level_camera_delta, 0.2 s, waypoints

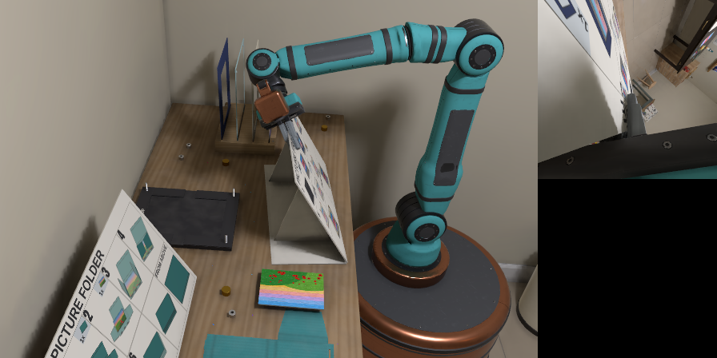R 95 761 1118, 37 57 -73, 87 -50 5, 3. Base. Camera 1001, 3 61 79, 100 -4 0

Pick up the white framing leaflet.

R499499500500500500498 B500500500
